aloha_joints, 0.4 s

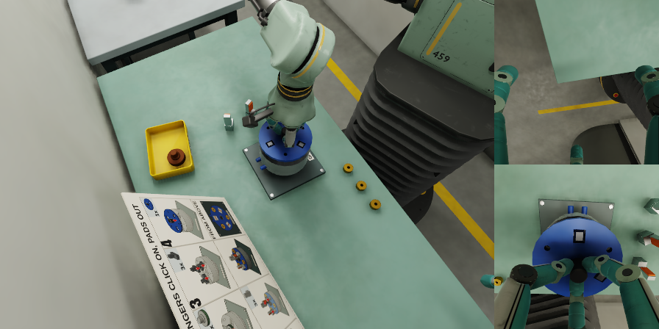R joints 115 40 -106 111 -105 103 -7, 451 -188 147, 0 -3 -100, -73 -68 2, 13, tips 0 -13 145, 14 8 146, -12 7 145. L joints 121 50 -105 95 -111 120 -86, 487 304 217, 0 0 -100, 0 -100 0, 142, tips 0 82 147, 71 -41 147, -71 -41 147. Torso joints 279. Base. Camera 731 3 689, -28 -34 -90, -68 73 -6
[2.110, 0.865, -1.829, 1.665, -1.931, 2.096, -1.507, 1.00, 0.000, 0.082, 0.147, 0.071, -0.041, 0.147, -0.071, -0.041, 0.147, 2.013, 0.691, -1.847, 1.942, -1.834, 1.805, -0.123, 0.09, 0.000, -0.013, 0.145, 0.014, 0.008, 0.146, -0.012, 0.007, 0.145, 0.279, 0.000, 0.000, 0.000]

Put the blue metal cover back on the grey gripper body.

[2.110, 0.865, -1.829, 1.665, -1.931, 2.096, -1.507, 1.00, 0.000, 0.082, 0.147, 0.071, -0.041, 0.147, -0.071, -0.041, 0.147, 1.987, 0.693, -1.851, 1.954, -1.851, 1.783, -0.102, 0.19, 0.001, 0.013, 0.128, -0.023, -0.013, 0.114, 0.023, -0.009, 0.116, 0.279, 0.000, 0.000, 0.000]
